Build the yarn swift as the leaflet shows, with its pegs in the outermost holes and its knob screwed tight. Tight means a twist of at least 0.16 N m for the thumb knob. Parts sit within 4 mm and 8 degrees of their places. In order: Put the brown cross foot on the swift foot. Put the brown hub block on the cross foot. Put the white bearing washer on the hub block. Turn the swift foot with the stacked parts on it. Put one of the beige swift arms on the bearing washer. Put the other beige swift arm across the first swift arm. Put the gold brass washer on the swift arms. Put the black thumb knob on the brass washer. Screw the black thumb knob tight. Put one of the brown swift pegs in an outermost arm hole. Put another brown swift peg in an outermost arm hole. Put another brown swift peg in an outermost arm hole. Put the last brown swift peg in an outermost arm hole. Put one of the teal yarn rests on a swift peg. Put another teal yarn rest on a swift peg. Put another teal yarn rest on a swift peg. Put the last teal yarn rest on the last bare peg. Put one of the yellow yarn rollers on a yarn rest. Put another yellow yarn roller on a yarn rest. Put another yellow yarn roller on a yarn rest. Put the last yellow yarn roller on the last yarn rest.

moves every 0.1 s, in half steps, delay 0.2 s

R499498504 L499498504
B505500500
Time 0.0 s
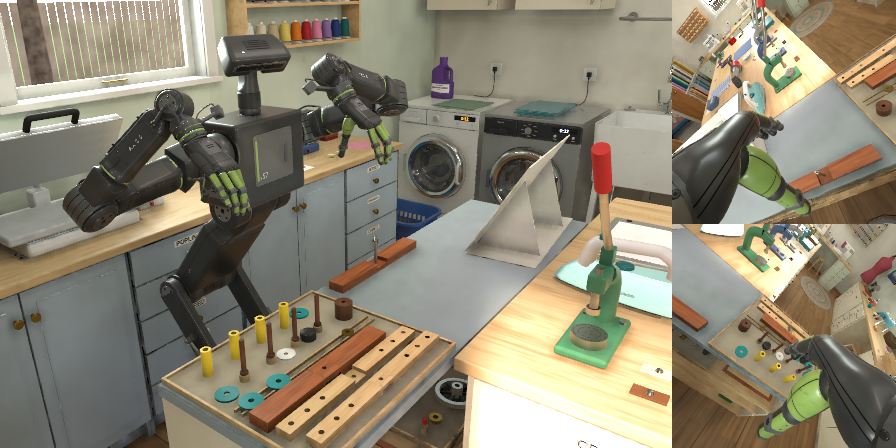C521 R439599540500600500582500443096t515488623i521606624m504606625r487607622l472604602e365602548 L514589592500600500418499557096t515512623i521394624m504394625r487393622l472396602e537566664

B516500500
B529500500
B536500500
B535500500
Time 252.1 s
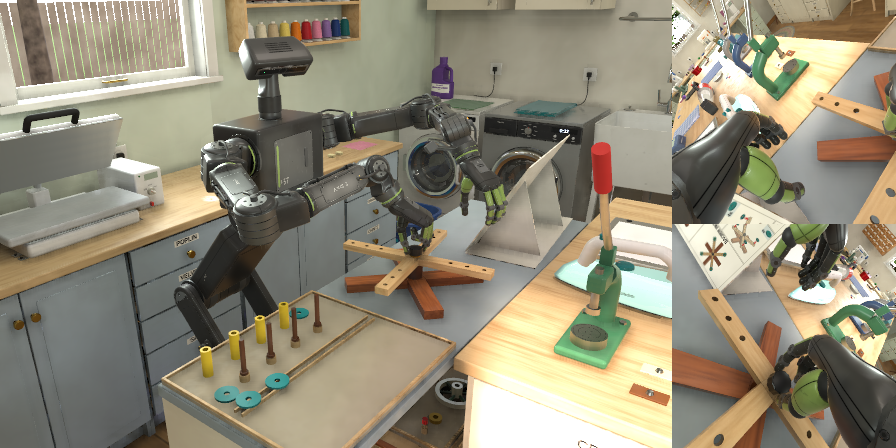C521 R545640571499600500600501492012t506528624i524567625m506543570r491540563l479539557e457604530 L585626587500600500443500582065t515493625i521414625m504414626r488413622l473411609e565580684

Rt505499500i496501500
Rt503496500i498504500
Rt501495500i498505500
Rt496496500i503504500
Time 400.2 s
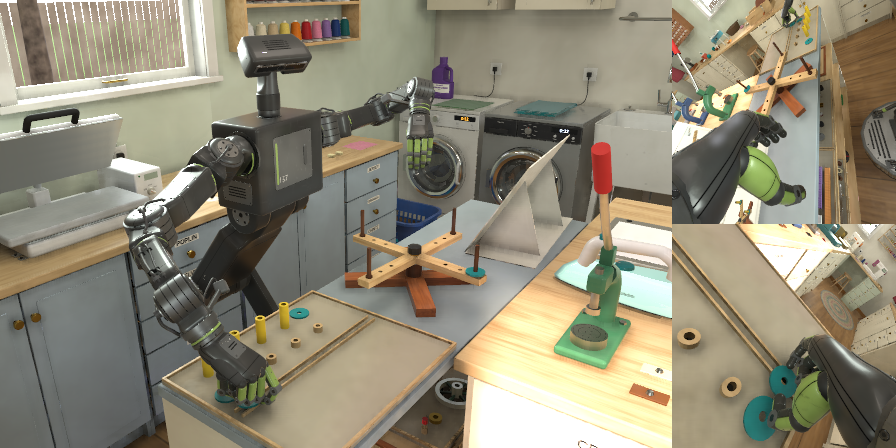C521 R459662456500600500594500467023t516520607i517573607m506544566r490540559l479540553e403609528 L554613668500600501512499599072t515497624i521410625m504410626r488409621l472407608e536592756

hold
hold
R500500500
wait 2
R500496502
R500492502
R500486500
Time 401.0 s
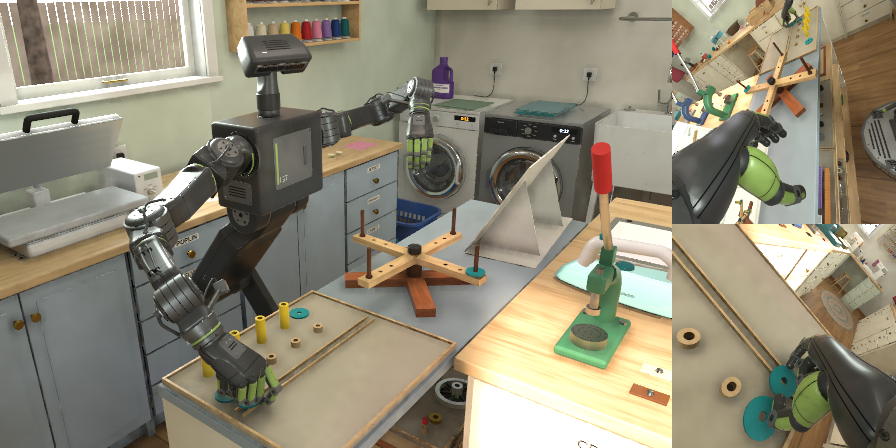C521 R459662456500600500594500467023t516520607i517573607m506545564r490542558l479541552e403609528 L554613668500600501512500599072t515497624i521410625m504410626r488409621l472407608e536592756

R500480500
R500476502e498486498
R500472502
R498466502
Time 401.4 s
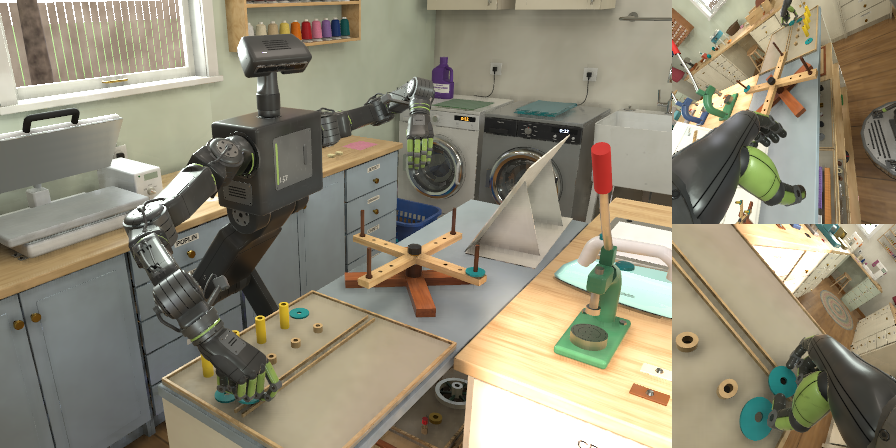C521 R459660456500600500594500467023t516520607i517573608m506545564r490542558l479541552e403608528 L554613667500600501512499599072t515497624i521410625m504410626r488409621l472407608e536592756

R498462502
R498456502
R501452504
R501440504
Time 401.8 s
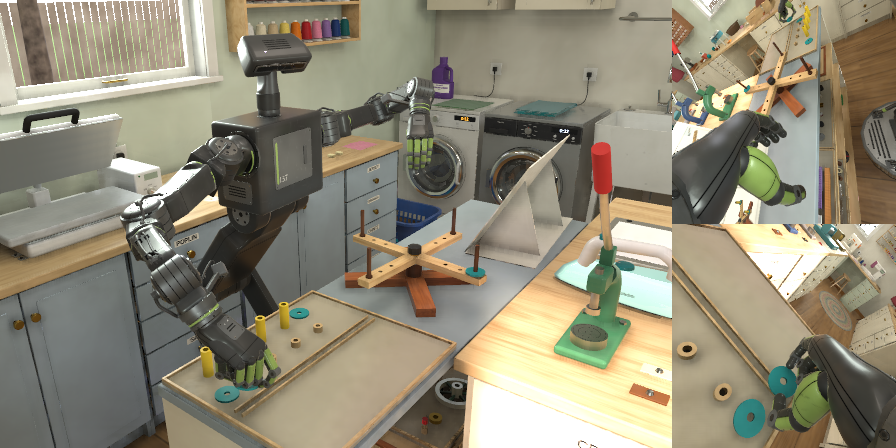C521 R459653456500600500594500467023t516520607i517573608m506545564r490542558l479541552e402605528 L554613667500600501512499599072t515497624i521410625m504410626r488409621l472407608e535591756

R503428508
R511428521500498500500
R522438535
R532456550500496500500
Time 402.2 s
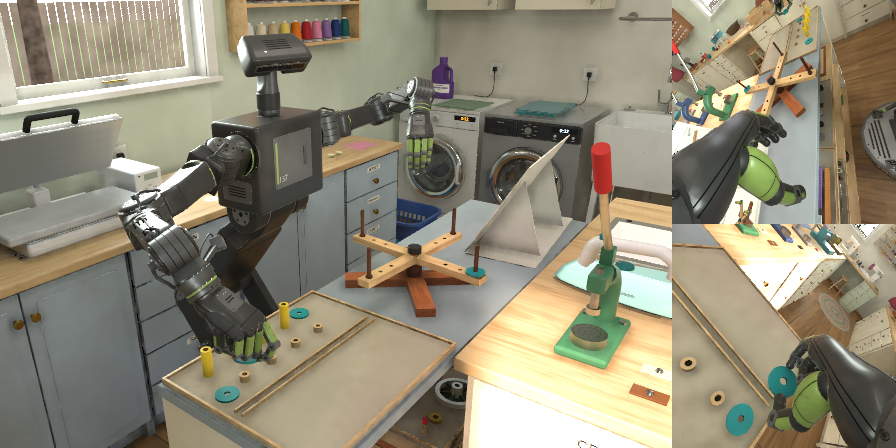C521 R460639457500600500594500467023t516520607i517573608m506545564r490542558l479541552e402602527 L554613667500600501512499599072t515497624i521410625m504410626r488409621l472407608e535591756

R539472559500494500500
R542484562
R542488564502496500500
R542488564502494500500
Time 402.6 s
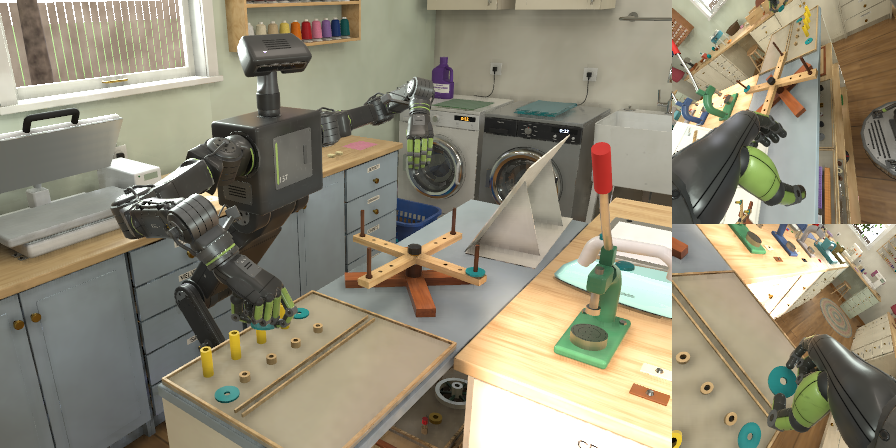C521 R468630468500600500595500470023t516520607i517573608m506545564r490542558l479541552e398600528 L554613668500600501512499599072t515497624i521410625m504410626r488409621l472407608e535591756

R544486566500494500500
R544488566500494500500
R542490564
R542490566502496500500
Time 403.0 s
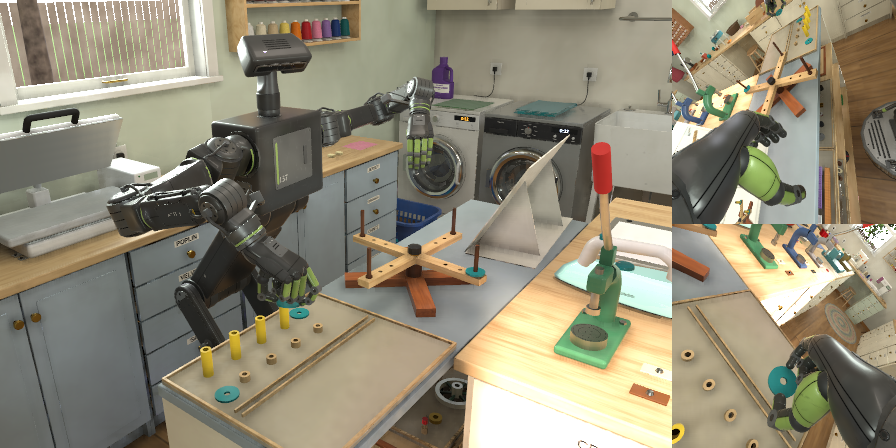C521 R477628482499600500596500473023t516520607i517573608m506545564r490542558l479541552e396599529 L554613668500600501512499599072t515497624i521410625m504410626r488409621l472407608e535591756

R544490566500494500500
R544490564500494500500e515500494
R542490562502494500500
R544488564
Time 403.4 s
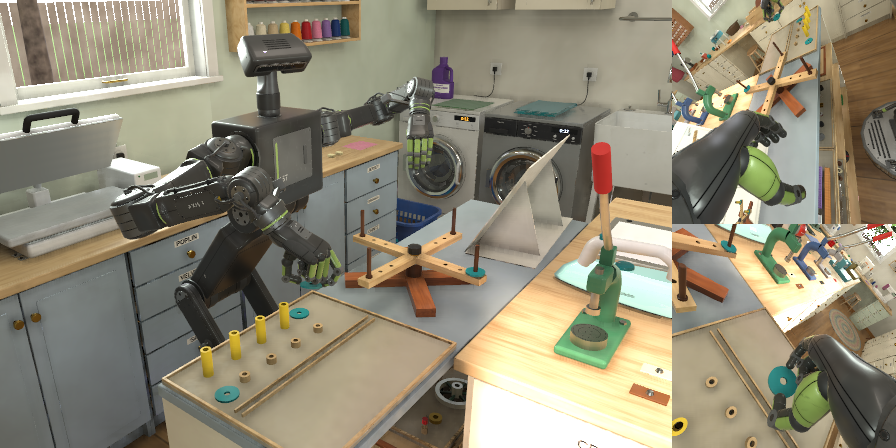C521 R487627497499600500597501477023t516520607i517573608m506545564r490542558l479541552e397600528 L554613668500600501512499599072t515497624i521410625m504410626r488409621l472407608e536591756

R544490564500496500500
R542490562500494500500
R540492563500494500500
R540496563
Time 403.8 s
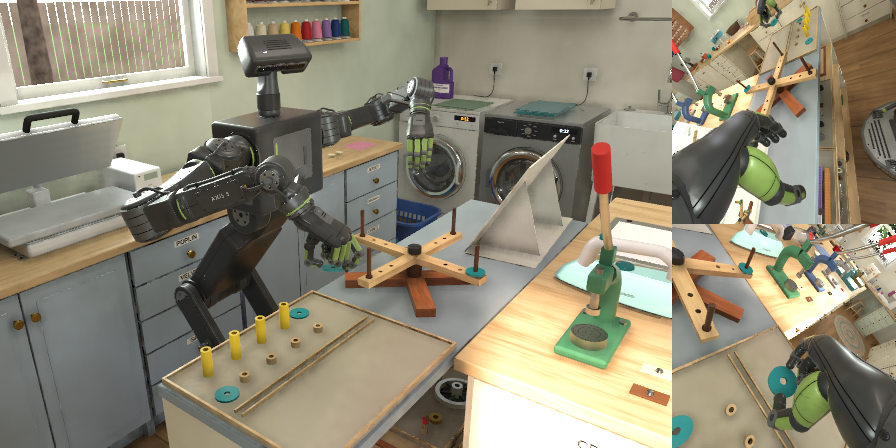C521 R497625511499600500598501481023t516520606i517573608m506545564r490542558l479541552e403601527 L555613668499600501512499599072t515497624i521410625m504410626r488409621l472407608e536592756

R540500563500498500500
R538502561
R535504555e536504495
R529504544
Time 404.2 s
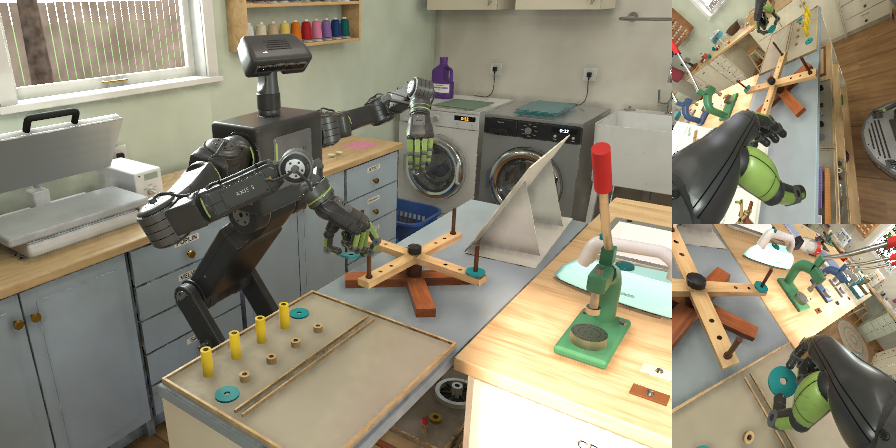C521 R506624524499600500599501483023t516520606i517573608m506545564r490542558l479541552e411603525 L555613668499600501512499599072t515497624i521410625m504410626r488409621l472407608e536592756

R523504533
R514502522
R506500513
R501500508
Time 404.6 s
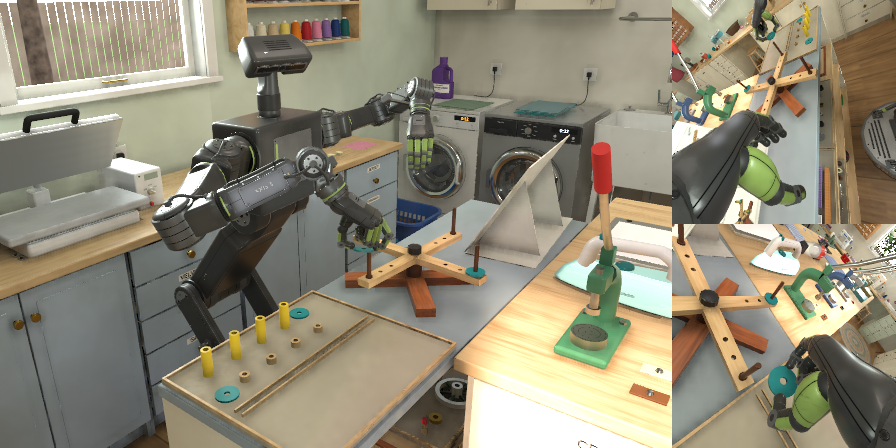C521 R513626533499600500599501483023t516520606i517573608m506545564r490542558l479541552e419604524 L555613668499600501512500599072t515497624i521410625m504410626r488409621l472407608e536592756

hold
hold
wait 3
R496498499
hold
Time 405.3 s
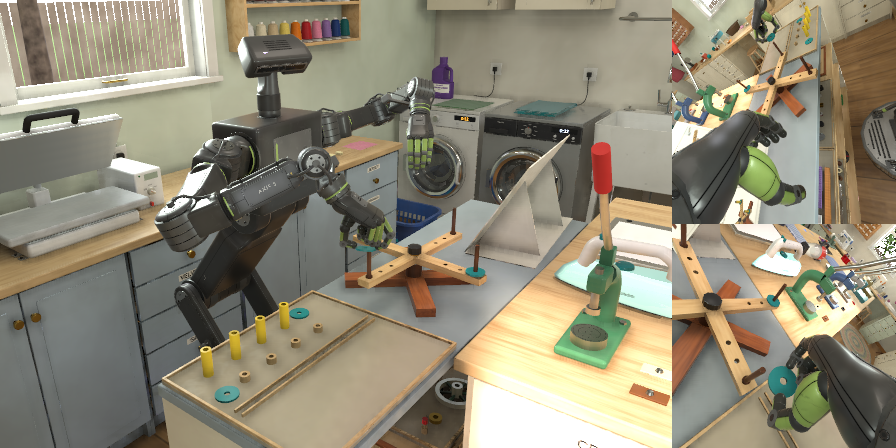C521 R513626535499600500599501483023t516520606i517573608m506545564r490542558l479541552e420605524 L555613668499600501512500599072t515497624i521410625m504410626r488409621l472407608e536592756

hold
hold
R498498502502500498500
R501498506506500497500
R502496510508500499500
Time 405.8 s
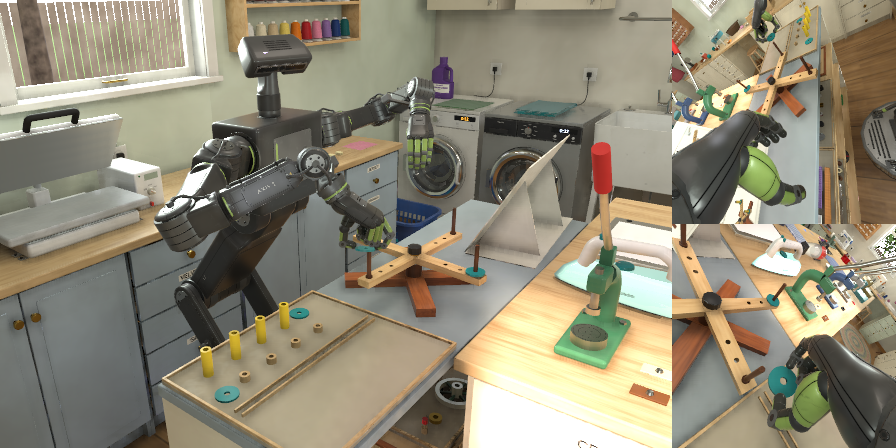C521 R513626534499600500599501483023t516520606i517573608m506545564r490542558l479541552e420605524 L555613668499600501512500599072t515497624i521410625m504410626r488409621l472407608e536592756

R502496510508500499500
R502498510508500499500
R502498512510500498500
R500498512510500497500
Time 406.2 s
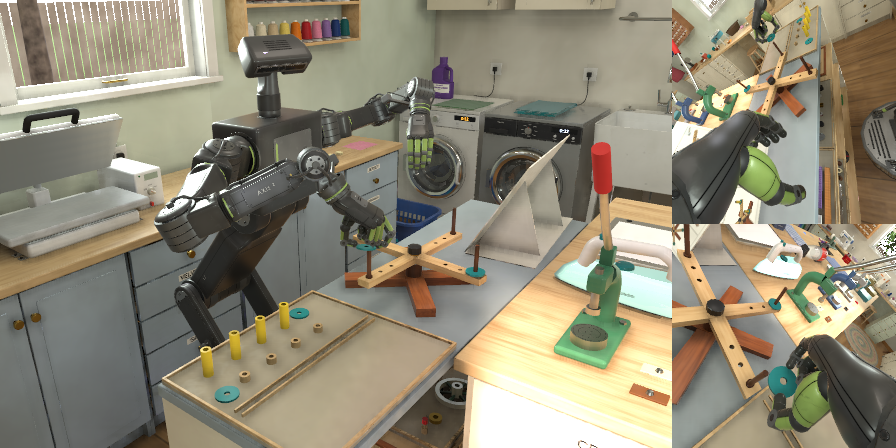C521 R514626536500600506599501483023t516520606i517573608m506545564r490542558l479541552e420605524 L555613668499600501512500599072t515497624i521410625m504410626r488409621l472407608e536592756

R500498510508500497500
R500500510508500499500
R502500510510500498500
R502498510510500498500
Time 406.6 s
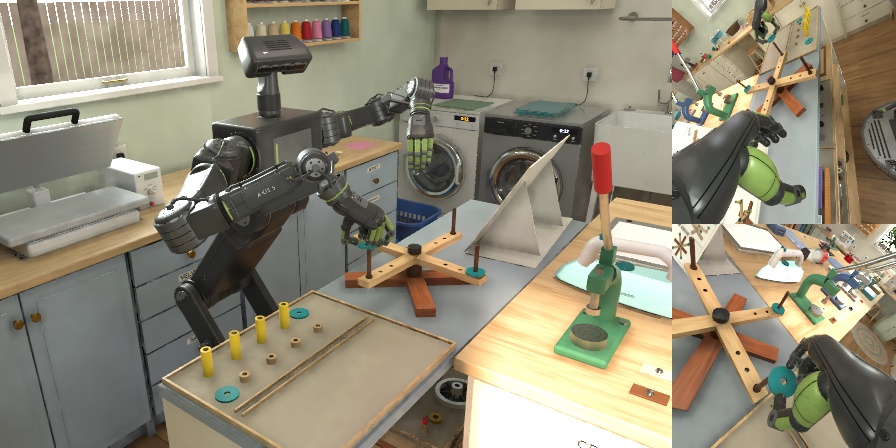C521 R515626539502599513599500483023t516520606i517573608m506545564r490542558l479541552e420606524 L555613668499600501512500599072t515497624i521410625m504410626r488409621l472407608e536592756

R500498510508500499500
R500498510508500499500
R500496510508500499500
R499498506506500497500
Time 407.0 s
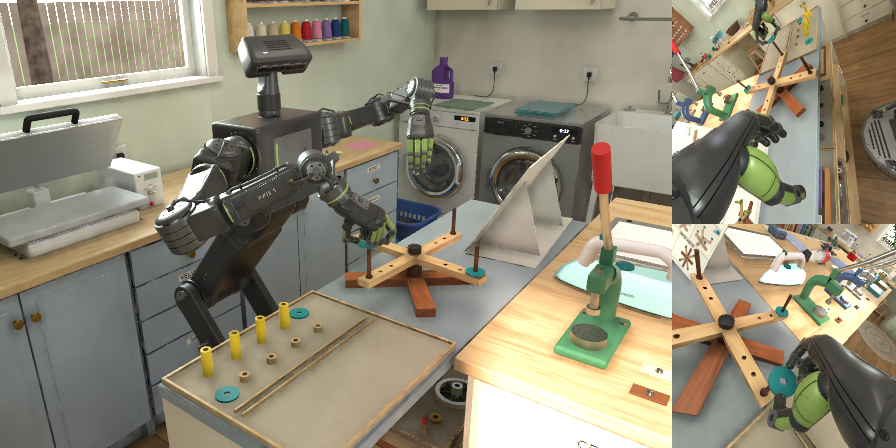C521 R515626541503598519599501483023t516520606i517573608m506545564r490542558l479541552e420607524 L555613668499600501512500599072t515497624i521410625m504410626r488409621l472407608e536592756

R498502502504500497500
R498504502
R498506500
hold
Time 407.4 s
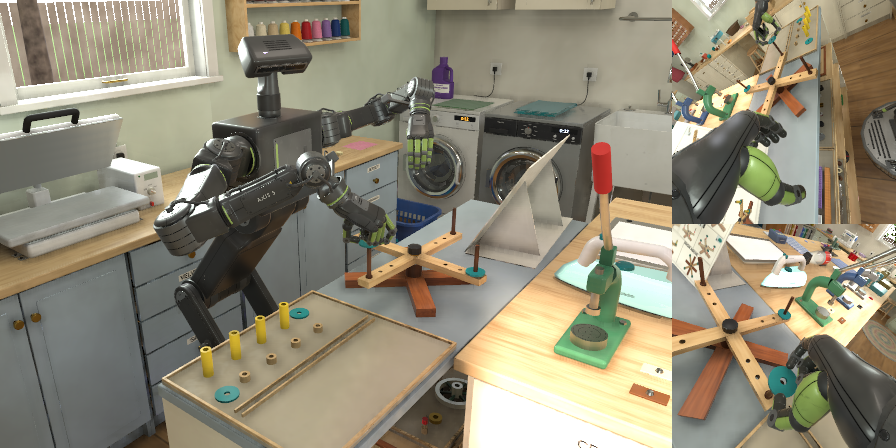C521 R516626543504597523599500483023t516520606i517573608m506545564r490542558l479541552e419607524 L555613668499600501512500599072t515497624i521410625m504410626r488409621l472407608e536592756

hold
hold
R498500500
R496502503
R496504503
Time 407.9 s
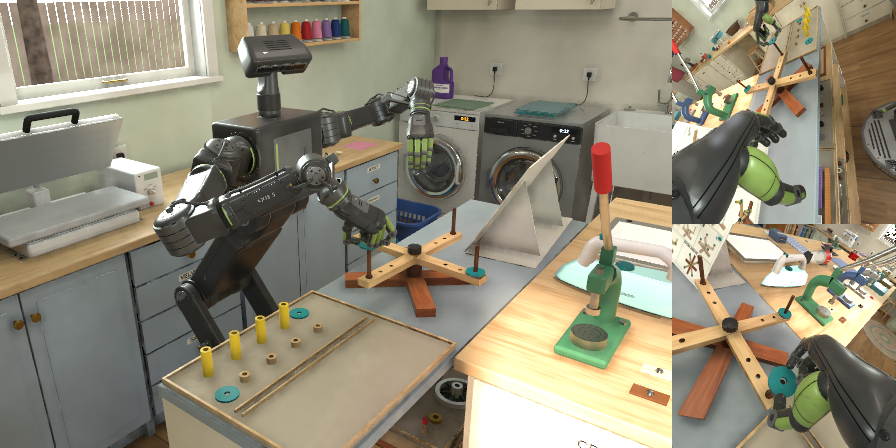C521 R516627543504597523599500483023t516520606i517573608m506545564r490542558l479541552e419608524 L555613668499600501512500599072t515497624i521410625m504410626r488409621l472407608e536592756

R498504500
hold
R498502500
R498504500
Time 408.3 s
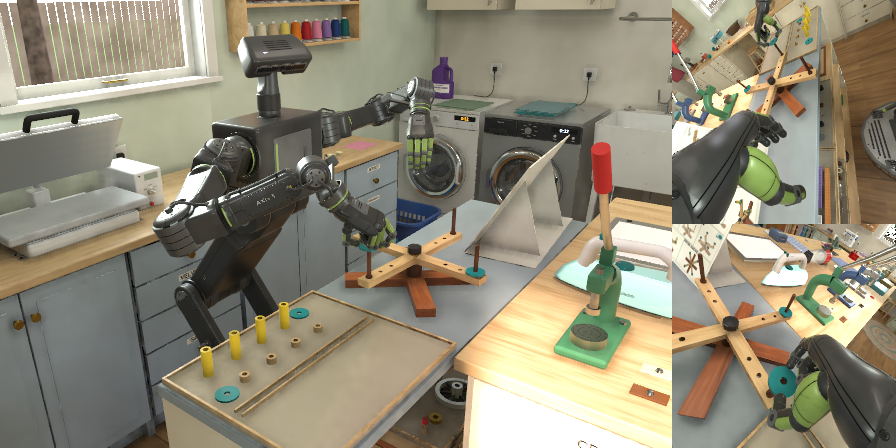C521 R515628543504597523599500483023t516520606i517573608m506545564r490542558l479541552e419608525 L555613668499600501512500599072t515497624i521410625m504410626r488409621l472407608e536592756

R498504500
R498506502
R496508503
R496510501
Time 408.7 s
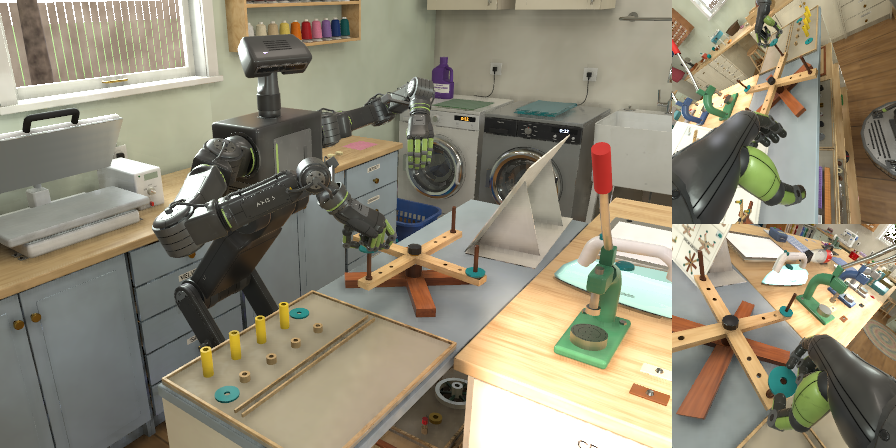C521 R515629543504597523599500483023t516520606i517573608m506545564r490542558l479541552e419608525 L555613668499600501512500599072t515497624i521410625m504410626r488409621l472407608e536592756

R498510500
R498498500
hold
hold
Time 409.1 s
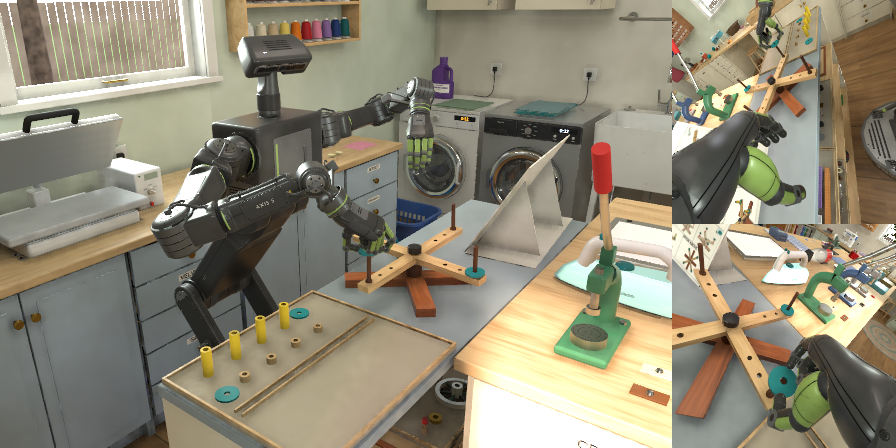C521 R515631543504597523599500483023t517520606i517573607m506545564r490542558l479541552e418609525 L555613668499600501512500599072t515497624i521410625m504410626r488409621l472407608e536592756

hold
hold
hold
R500496500
R500494500
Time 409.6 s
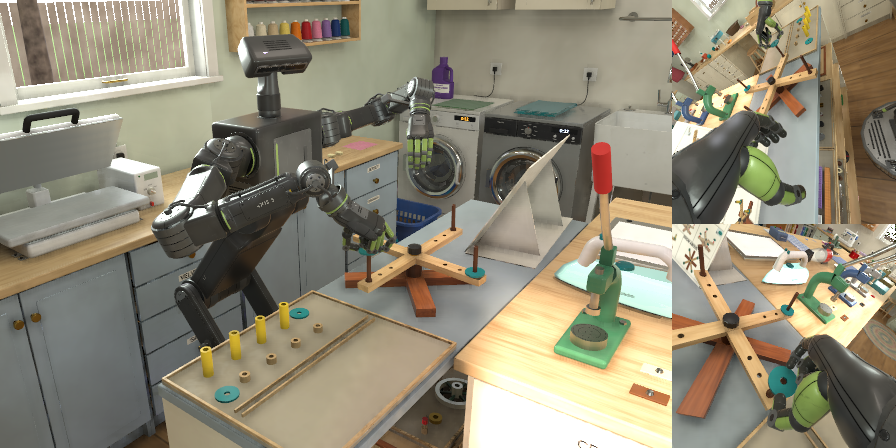C521 R515631543504597523599500483023t517520606i517573607m506545564r490542558l479541552e418609525 L555613668499600501512500599072t515497624i521410625m504410626r488409621l472407608e536592756

R500492500
R498490500
R498490500
R498492500
